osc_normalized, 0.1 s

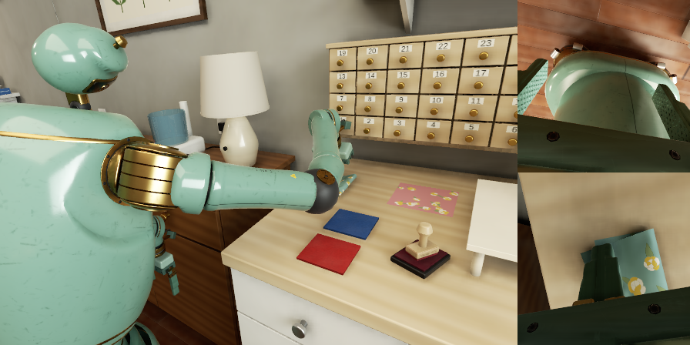R 738 -316 820, 48 -1 -87, -2 -100 0, 0. L 286 88 535, 0 0 -100, 0 -100 0, 110. Camera -144 -673 1212, 73 57 -37, 58 -81 -9

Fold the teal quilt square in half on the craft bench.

[0.002, 0.001, -0.020, 0.000, 0.000, 0.000, 1.00, 0.000, 0.000, 0.000, 0.000, 0.000, 0.000, -1.00]
